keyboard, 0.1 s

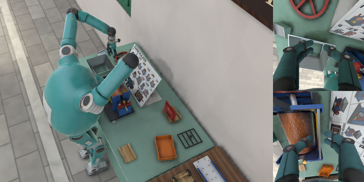R -34 1406 1200, 8 100 3, 88 -8 46, 29, tips 0 -23 145, 12 23 146, -12 23 146. L -144 1412 1531, 0 100 0, 62 0 -78, 26, tips 0 22 145, 12 -21 146, -12 -22 147. Base. Camera 1581, 3 77 63, 100 -4 0

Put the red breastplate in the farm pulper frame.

R> r10 z6 thumb 0 -2 0 index 0 1 0 middle 0 1 0
